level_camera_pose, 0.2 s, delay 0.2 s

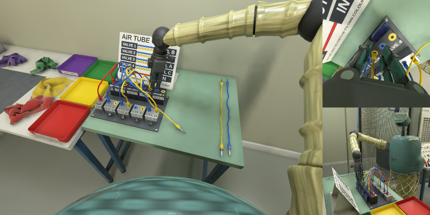R -33 505 614, -17 99 -3, 17 0 -98, 31. Camera 1448, 0 76 65, 100 0 0
R492626403483599497517500402031

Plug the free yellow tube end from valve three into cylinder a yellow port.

R502615405490599498526501403031
